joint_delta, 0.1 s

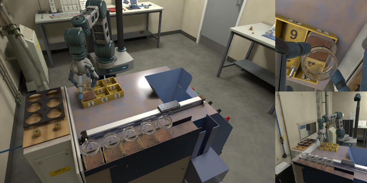R joints 18 18 5 102 0 73 78, 499 -249 136, 0 0 -100, -39 -92 0, 55, tips 0 -37 157, 109 0 150, 0 37 157, -97 0 156. Torso joints 595. Base. Camera 1311 -326 696, -71 34 -62, 42 91 1

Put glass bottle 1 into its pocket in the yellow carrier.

R498505494532500474497485t500512496i501500500m500480493 B500500500
